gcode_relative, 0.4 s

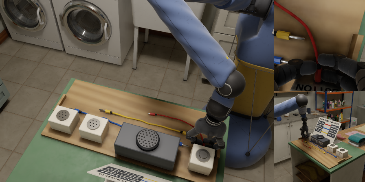R 686 -240 891, 1 0 -100, -15 99 0, 2, tips 0 -15 158, 15 6 160, -15 13 159. Base. Camera 1268 -309 1858, -60 -23 -77, -36 93 1

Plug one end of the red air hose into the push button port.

G91 G1 X-4.1 Y0.0 Z-0.1 A0.0 B0.0 C0.0 S0.0
